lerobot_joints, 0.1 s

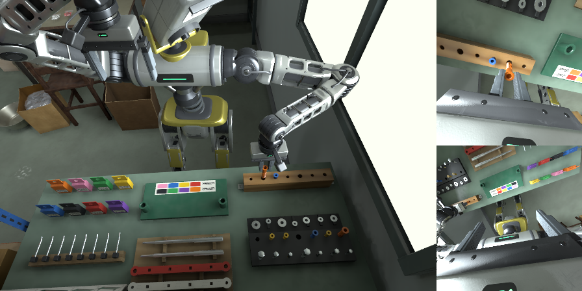R joints 138 20 -77 87 -41 115 -95, 275 -51 545, 0 0 -100, 0 -100 0, 110. L joints 17 83 -28 141 77 -88 60, 267 295 141, 0 0 -100, 11 -99 0, 20. Torso joints 448. Base. Camera 715 207 881, -58 -9 -81, -7 100 -6
{"right_j1.pos": 137.8, "right_j2.pos": 19.5, "right_j3.pos": -76.9, "right_j4.pos": 87.3, "right_j5.pos": -41.3, "right_j6.pos": 115.1, "right_j7.pos": -95.0, "right_grip.pos": 100, "left_j1.pos": 16.8, "left_j2.pos": 82.7, "left_j3.pos": -28.0, "left_j4.pos": 140.8, "left_j5.pos": 77.0, "left_j6.pos": -88.3, "left_j7.pos": 60.1, "left_grip.pos": 18, "t1.pos": 447.8, "forward.pos": 0.0, "left.pos": 0.0, "turn_left.pos": 0.0}

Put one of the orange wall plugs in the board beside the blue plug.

{"right_j1.pos": 137.8, "right_j2.pos": 19.5, "right_j3.pos": -76.9, "right_j4.pos": 87.3, "right_j5.pos": -41.3, "right_j6.pos": 115.1, "right_j7.pos": -95.0, "right_grip.pos": 100, "left_j1.pos": 16.0, "left_j2.pos": 82.5, "left_j3.pos": -28.6, "left_j4.pos": 140.5, "left_j5.pos": 75.7, "left_j6.pos": -87.5, "left_j7.pos": 60.0, "left_grip.pos": 0, "t1.pos": 447.8, "forward.pos": -0.1, "left.pos": 0.0, "turn_left.pos": 0.0}
